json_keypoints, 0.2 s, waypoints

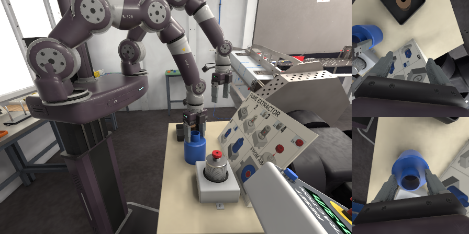R 383 85 970, -1 -1 -100, 61 79 -1, 70. L 467 268 1093, 0 -1 -100, 48 88 -1, 82. Base. Camera 523 -534 1348, -31 86 -41, 95 32 -4
{"right": {"points": [383.9, 86.3, 1089.9, 355.4, 49.8, 970.4, 410.4, 120.7, 969.3]}, "left": {"points": [467.3, 269.2, 1212.9, 491.4, 313.2, 1092.5, 442.4, 223.6, 1093.2]}, "base": [0.0, 0.0, 0.000]}

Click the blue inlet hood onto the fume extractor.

{"right": {"points": [384.2, 86.3, 1089.7, 356.0, 50.1, 970.1, 410.9, 121.0, 969.3]}, "left": {"points": [467.0, 269.2, 1213.0, 491.1, 313.2, 1092.6, 442.1, 223.6, 1093.3]}, "base": [-0.1, 0.1, 0.000]}
